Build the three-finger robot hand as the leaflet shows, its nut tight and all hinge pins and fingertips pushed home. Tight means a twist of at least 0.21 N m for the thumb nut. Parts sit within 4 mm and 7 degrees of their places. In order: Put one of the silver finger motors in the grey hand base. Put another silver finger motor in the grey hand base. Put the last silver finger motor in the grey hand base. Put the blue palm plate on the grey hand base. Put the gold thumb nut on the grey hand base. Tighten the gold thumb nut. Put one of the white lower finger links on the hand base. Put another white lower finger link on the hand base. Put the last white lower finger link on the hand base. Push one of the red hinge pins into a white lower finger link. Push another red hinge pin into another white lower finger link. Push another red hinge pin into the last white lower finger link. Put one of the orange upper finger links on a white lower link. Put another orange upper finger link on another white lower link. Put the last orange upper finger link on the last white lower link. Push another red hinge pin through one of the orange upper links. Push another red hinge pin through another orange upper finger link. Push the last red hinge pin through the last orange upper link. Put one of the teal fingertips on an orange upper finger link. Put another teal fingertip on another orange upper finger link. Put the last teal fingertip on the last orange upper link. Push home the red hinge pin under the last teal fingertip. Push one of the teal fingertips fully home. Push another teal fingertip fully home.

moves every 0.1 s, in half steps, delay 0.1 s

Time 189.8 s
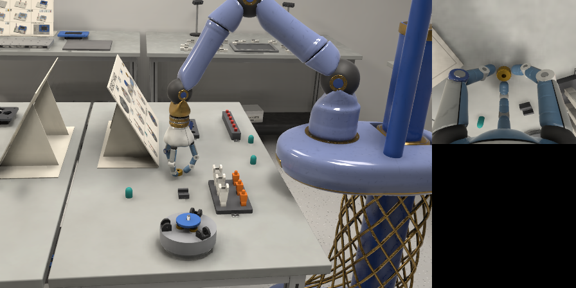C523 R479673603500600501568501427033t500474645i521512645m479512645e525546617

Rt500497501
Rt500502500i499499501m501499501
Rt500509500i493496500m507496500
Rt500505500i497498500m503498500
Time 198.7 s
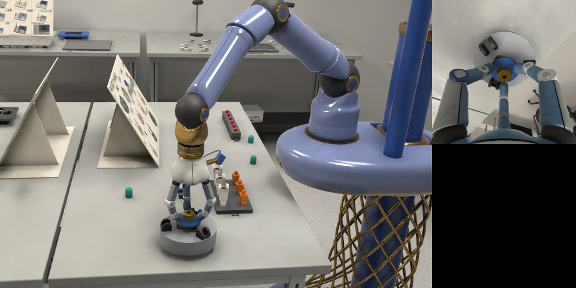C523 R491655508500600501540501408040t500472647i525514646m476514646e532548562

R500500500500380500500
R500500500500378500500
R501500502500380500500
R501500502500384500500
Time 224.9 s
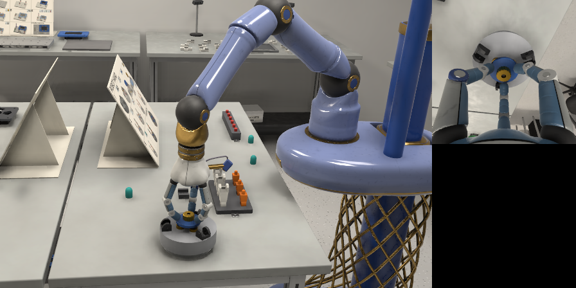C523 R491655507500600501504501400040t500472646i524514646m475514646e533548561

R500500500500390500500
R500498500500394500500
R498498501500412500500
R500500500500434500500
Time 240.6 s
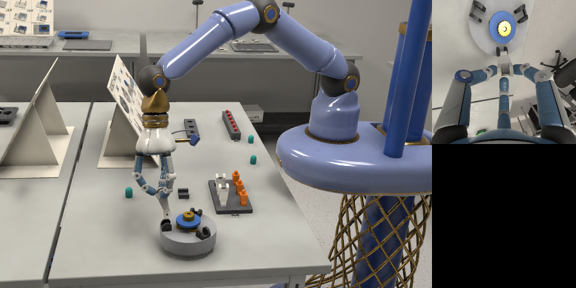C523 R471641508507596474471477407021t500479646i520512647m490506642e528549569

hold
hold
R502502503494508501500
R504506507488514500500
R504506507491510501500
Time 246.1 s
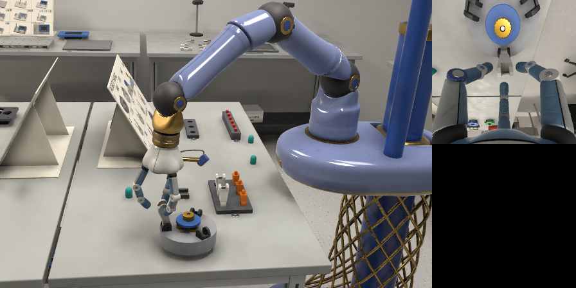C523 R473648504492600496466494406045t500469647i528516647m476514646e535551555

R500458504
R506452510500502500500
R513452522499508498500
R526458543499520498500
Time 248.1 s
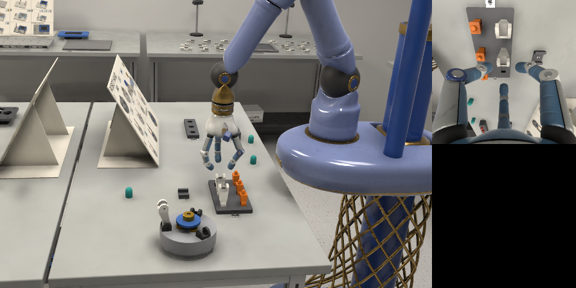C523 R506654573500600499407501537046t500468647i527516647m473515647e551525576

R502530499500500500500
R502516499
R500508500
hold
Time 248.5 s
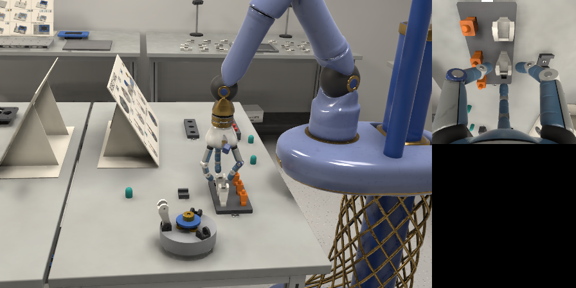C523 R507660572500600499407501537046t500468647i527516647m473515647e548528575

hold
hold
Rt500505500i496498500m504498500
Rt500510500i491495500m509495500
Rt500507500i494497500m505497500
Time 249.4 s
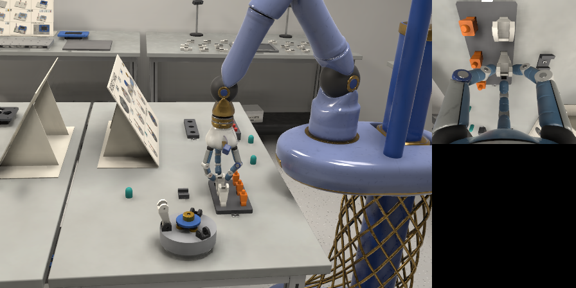C523 R507660573500600499407501537030t500476647i520512647m482511646e548528575

Rt500509497i490494496m509495496
Rt500509497i489493495m509495496
hold
R501494502t500508497i492491495
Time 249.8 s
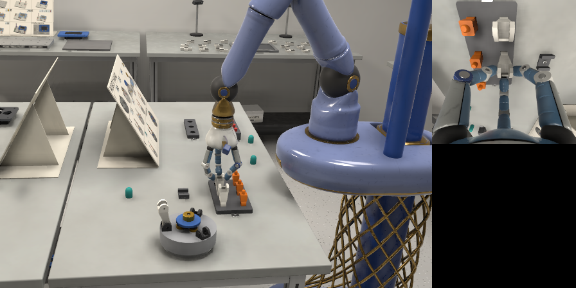C523 R507660573500600499407501537020t500479646i517513646m490506642e548528575

R501478502i493490496
R501458497500496500500
R499444491500488500500
R499438482502472499500
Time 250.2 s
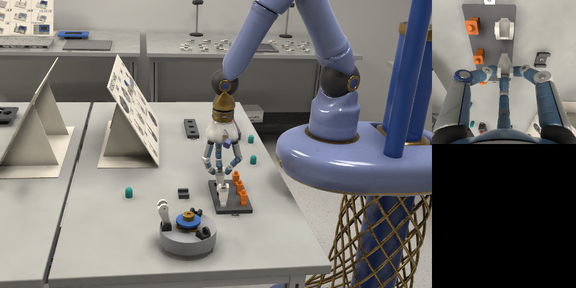C523 R507653572500600499406501533019t500479646i517513646m491506642e554524577

R496440470502452496500
R493446462504436495500i493489495
R493452457503424493500
R493458453500418493500
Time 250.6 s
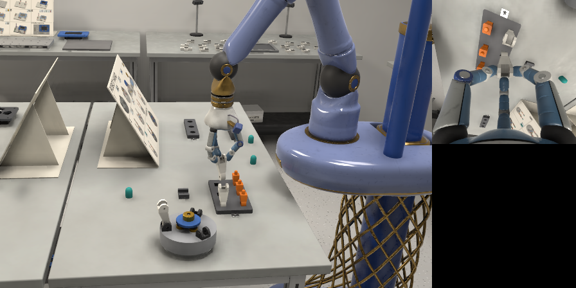C523 R506641564503600502401503490019t500479646i517513646m491506642e560520579

R492462449500418493500
R492464444500418493500i494488496
R493470441499418491500
R492474440499418491500
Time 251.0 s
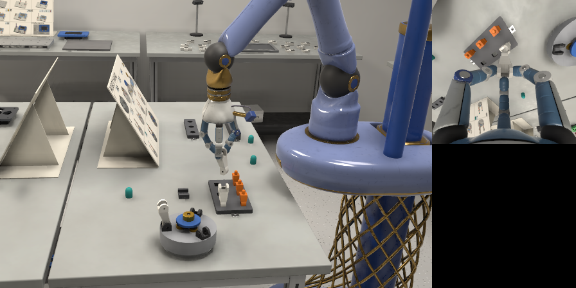C523 R506634552506600505424508436020t500479646i518512646m491506642e559521578

R492478440498416489500
R491480438498416489500
R490484436496418489500
R490486433496418489500
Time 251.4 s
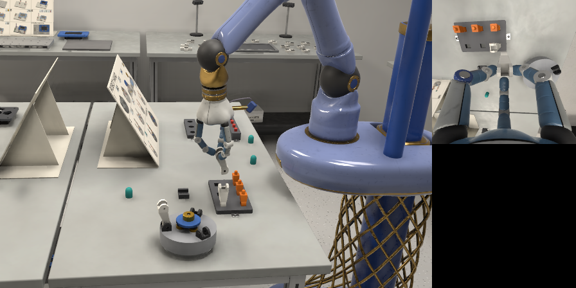C523 R505629539510599509475511404020t500479646i518512646m491506642e555524575

R491488435496418489500e474524472
R491490435495416487500
R491494435493418488500
R490496436492418486500
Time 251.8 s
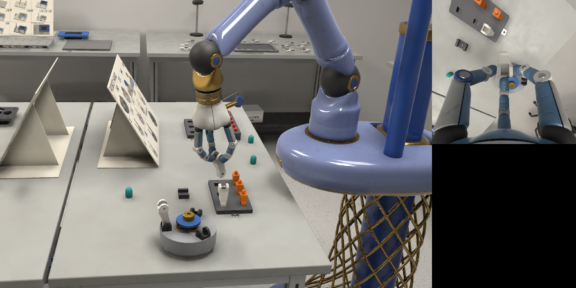C523 R504627526513598512534507406020t500479646i518512646m491506642e548530569

R490498436492418486500
R491500435491418485500
R491502435491418485500
R491506435491418485500
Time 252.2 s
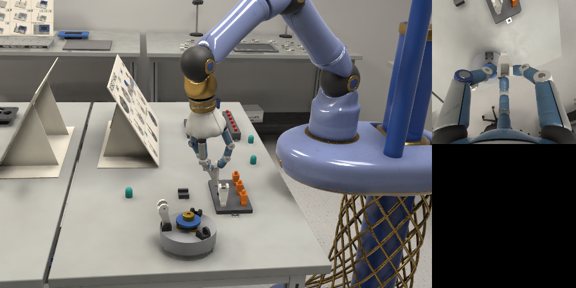C523 R502627513516598515581496442020t500479646i518512646m491506642e541539563

R491512438490418483500
R491520438488420484500
R493526441489428486500
R494532443490436487500
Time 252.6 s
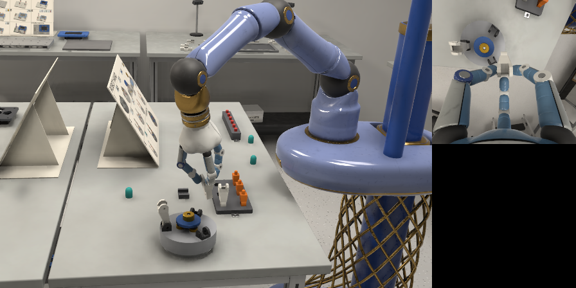C523 R501630501518597518598482495020t500479646i518512646m491506642e534553554

R494540455492454491500
R495544468494470494500
R497538483496486498500
R498528492
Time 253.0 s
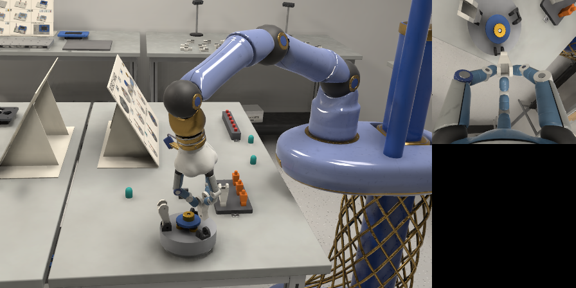C523 R499638494519596519595477520020t500479646i518512646m491506642e532565548

R499516498
R498508501500500500500
hold
hold
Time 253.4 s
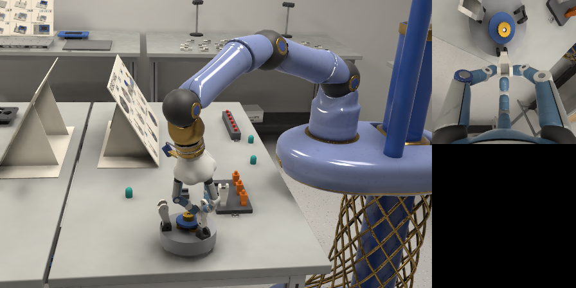C523 R499641494519596519595477521020t500479646i518512646m491506642e532567547

hold
R500504500502502496500
R499508503504502495500
R498510501504502495500
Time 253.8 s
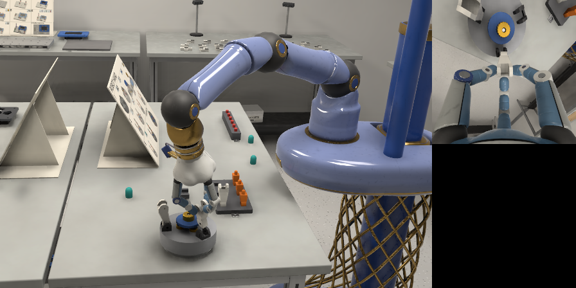C523 R499642494521596520595475519020t500479646i518512646m491506642e531569546

R499508503
R498506501
R498506501
R500504500
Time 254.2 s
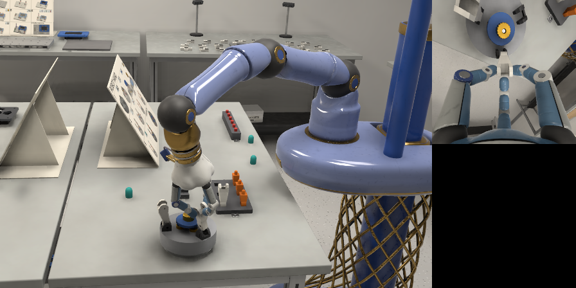C523 R499643494522595521595474519020t500479646i518512646m491506642e531571545

R499502498
R499500498498500501500
R499500498498500504500i493488495
R501500502493500509500
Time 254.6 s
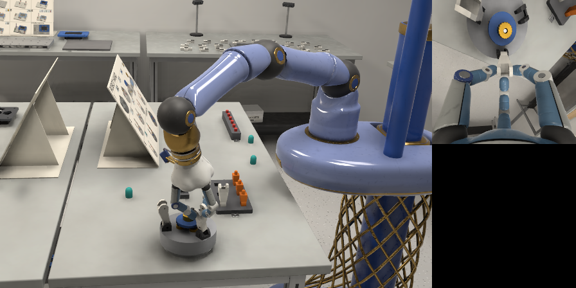C523 R498644494521596520595475519020t500479646i519512646m491506642e531571546

R506500506490500511500
R511500510487500513500
R511502510486500515500
R511504510486500515500
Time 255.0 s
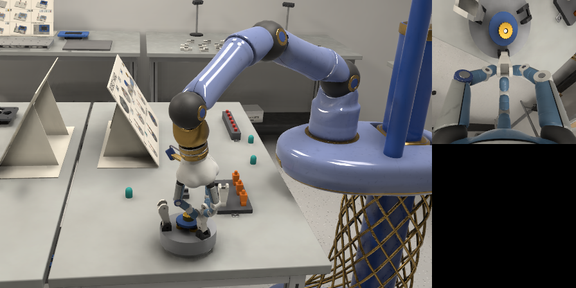C523 R500644495512599512597486521020t500478646i518512646m491506642e532558552

R510504508487500513500
R506504506
hold
hold
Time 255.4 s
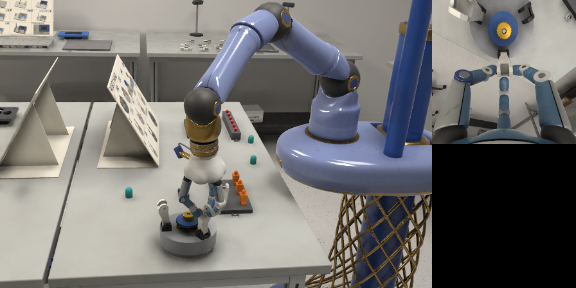C523 R501645497506600506597492521020t500478646i519511646m491506642e534552556

hold
R504502502498500508500
R508508505497500514500
R509508507496500512500
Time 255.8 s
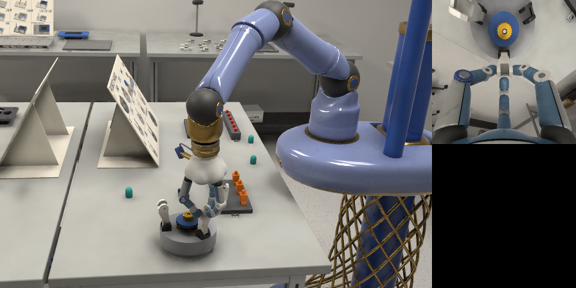C523 R502646497502600505598497521020t500478646i519511646m491506642e535549557

R505506504
R502504503497498499500
R501504502496498498500
R501502502496500498500
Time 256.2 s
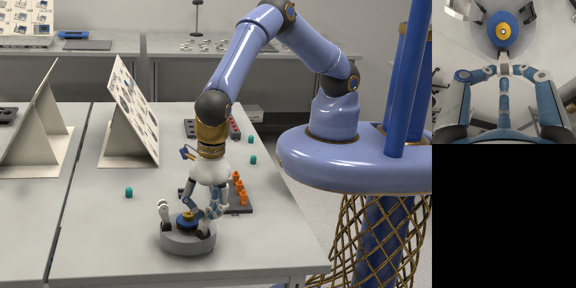C523 R502647497500600503598499522020t500478646i519511646m491506642e536548558

R502500499496502498500
R502502499498500497500
hold
R500502500
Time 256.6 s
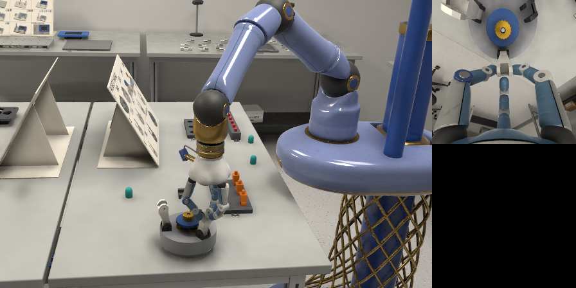C523 R503648497502600501598498522020t500478646i519511646m491506642e535548559

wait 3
Rt500504499i496494498
R500502500t500499500i499500500
Ri501500500m499501500
Rt500499500i502501500m498501500
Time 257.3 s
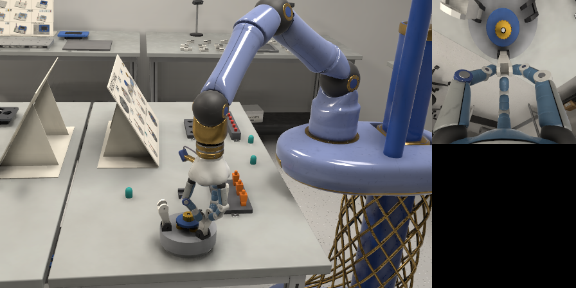C523 R503648497502600501598498522021t500477647i519512647m491506642e535548558

Rt500498500i502501500m497502501
R501500502t500497500i503501500m497502501
Rt500491500i507503500m488506503
Rt500493500i506503500m487507503
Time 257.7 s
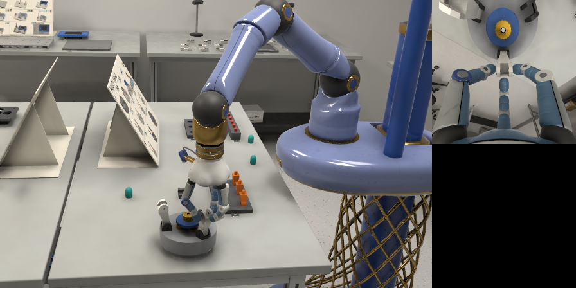C523 R503648497502600501598498522027t500474647i522513647m488507642e535548559

Rt500496500m488507503
Rm492505502
R500492500
R500474500m497501501
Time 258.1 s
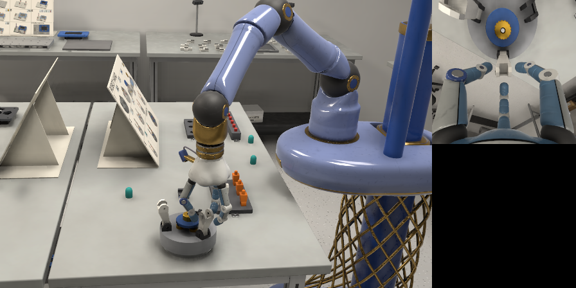C523 R503648497502600501598498522045t500468647i527516647m475515646e535548559

R501458502500502500500
R502452508500506500500
R503456517500516500500
R505466532500532500500e525464518
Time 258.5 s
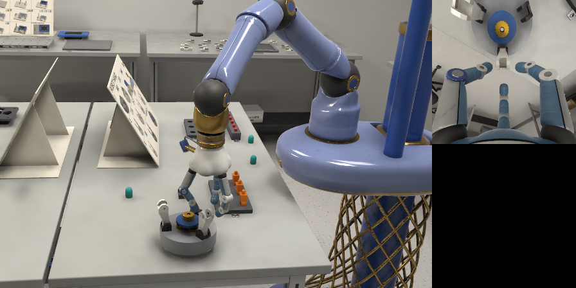C523 R503640498502600501598498519047t500468647i527516647m473515646e537543562

R506476541500550500500
R509484546503566501500
R507490547504576500500
R507494547502582499500
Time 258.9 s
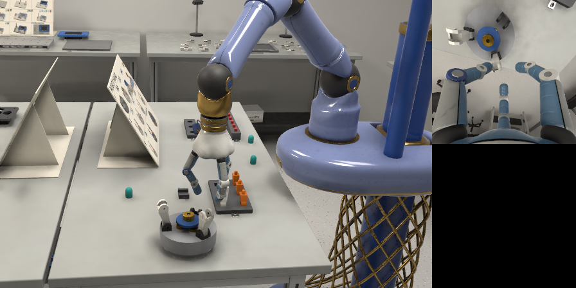C523 R505635506501600501598499480047t500468647i527516647m473515646e544535566

R507496547502584499500
R508498549502584499500
R508500549503584501500
R507502547503582501500
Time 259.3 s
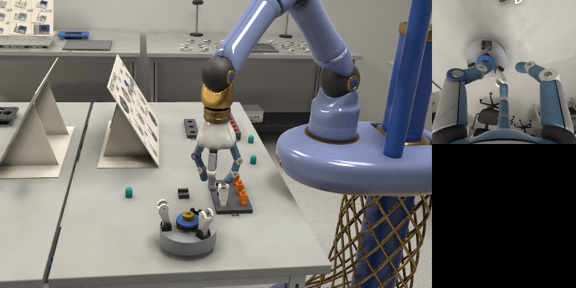C523 R506635515502600500568499427047t500468647i527516647m473515646e549529569

R506502545502582499500
R506502545502584499500
R506502545502584499500
R509504546502584499500
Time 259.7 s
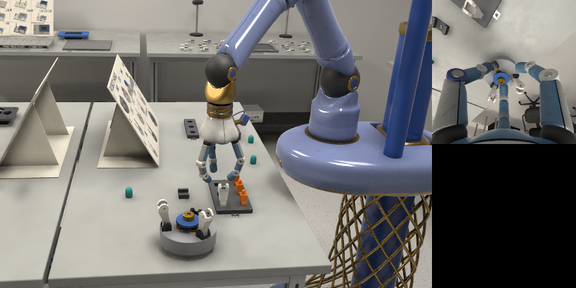C523 R507635524502600500515500401047t500468647i527516647m473515646e554526571

R510508548502584499500
R508510549503582501500
R508510549503582501500
R508510549502584499500
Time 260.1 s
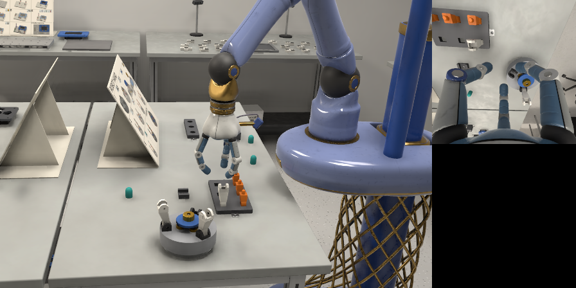C523 R508637533502600500456501410047t500468647i527516647m473515646e558523573

R509512546500584500500
R508514544500584500500e514494496
R508518544502584499500
R507520543502584499500
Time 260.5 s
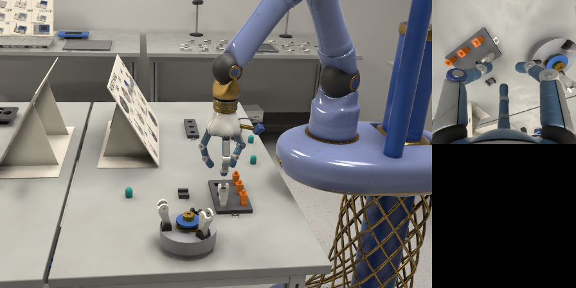C523 R508640543501600499412501453047t500468647i527516647m473515646e561522573

R506522541503582501500
R506524541501580502500
R507530538500574500500
R504538535500562500500
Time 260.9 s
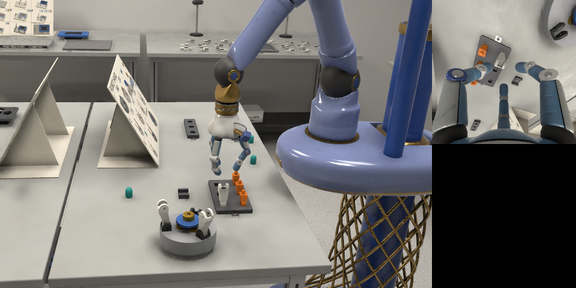C523 R509645553501600499400501510047t500468647i527516647m473515646e560522571

R505544527500544500500
R503550517501524502500
R501548506
R500542500
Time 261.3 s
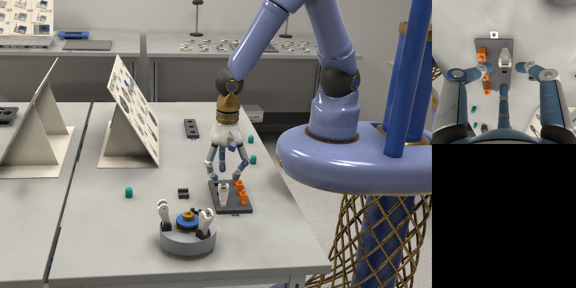C523 R510655558500600499407501537047t500468647i527516647m473515646e555526568

R500530500
R500518500
R499506498
R497502499
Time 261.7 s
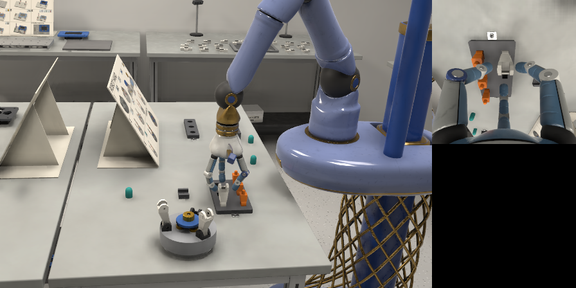C523 R510660558500600499407500537047t500468647i527516647m473515646e552529567

hold
hold
hold
Rt500505500i496498500m504498500
Rt500510500i491495500m509495500
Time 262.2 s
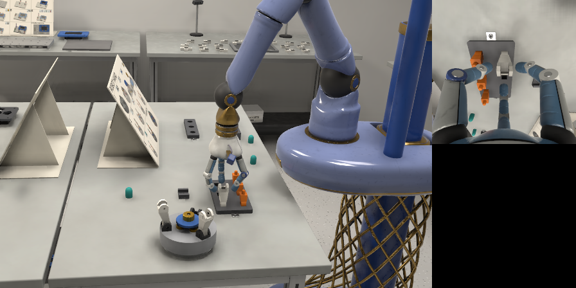C523 R509660558500600499407500536046t500469647i527516647m473515646e552529567

Rt500507500i494497500m505497500
Rt500504498i494496498m506497498
Rt500503500i498498500m502499500
Rt500502500i498499500
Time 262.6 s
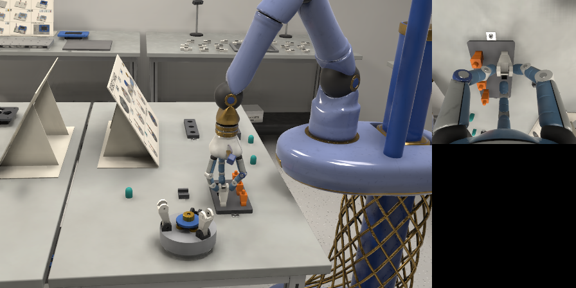C523 R509660558500600499407500536031t500476646i520512646m480511646e552529567

Rt500505499i495497498m504498499
Rt500508497i490494495m508495496
Rt500508496i489492494m509495495
Rt500509497m508496497
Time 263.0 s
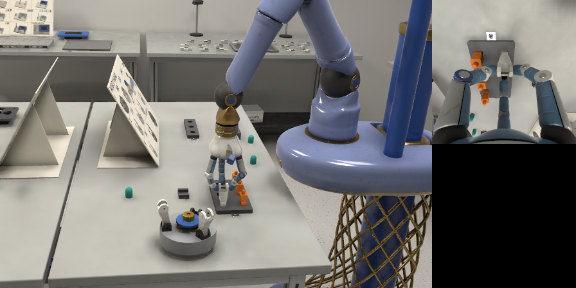C523 R509660558500600499407500536024t500479646i518513646m485508644e552529567

R501494502t500508497i492490496m504498499
R501480502
R499464498500502500500
R498450492501506502500
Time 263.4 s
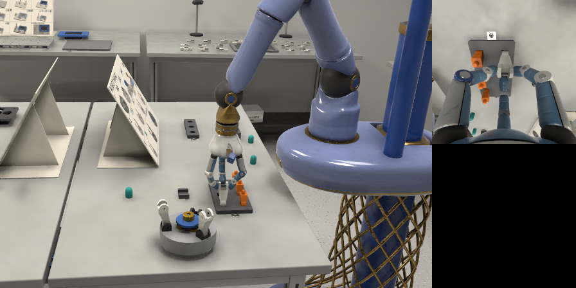C523 R509658558500600499407500536019t500479646i517513646m491505642e554527568

R494444478501512506500
R487440459503520512500
R480440440503528517500i493489496
R472444419505534520500
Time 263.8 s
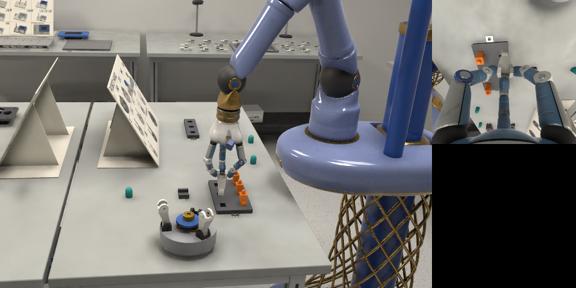C523 R507646552494600500412494546019t500479646i517513646m491505642e565523567

R468452407503536521500
R468468405502532522500
R473486416500526519500i493488495
R479500431499520514500
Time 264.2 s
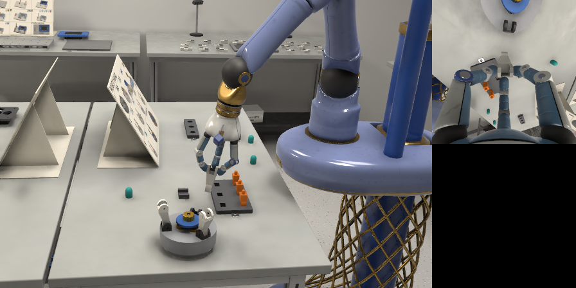C523 R501637534480598505427481566020t500479646i518513646m491505642e572526555

R484512449499514510500
R491522473
R496522489499502503500
R499514498
